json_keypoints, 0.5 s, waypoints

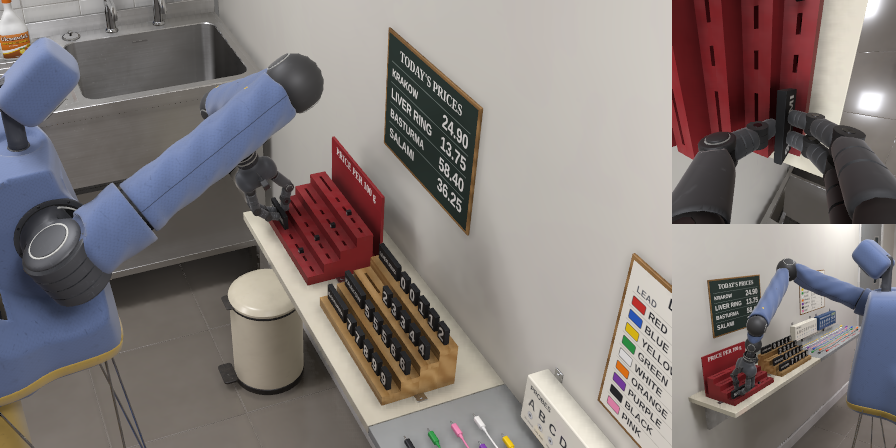R 686 191 65, 41 -4 -91, -91 7 -41, 9, tips 0 -18 177, 15 14 177, -15 13 177. Base. Camera -111 -1680 1449, 38 72 -58, 89 -46 1
{"arm": {"points": [637.2, 196.3, 174.2, 699.6, 190.2, 70.9, 673.0, 192.2, 58.8], "thumb": [0.0, -18.4, 176.8], "index": [15.2, 13.6, 177.0], "middle": [-15.2, 13.4, 177.0]}, "base": [0.0, 0.0, 0.000]}

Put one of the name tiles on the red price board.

{"arm": {"points": [639.2, 196.2, 172.1, 705.8, 189.5, 70.7, 671.5, 192.2, 55.0], "thumb": [0.0, -23.2, 176.7], "index": [15.2, 18.3, 177.2], "middle": [-15.2, 18.2, 177.2]}, "base": [-0.1, 0.2, 0.000]}
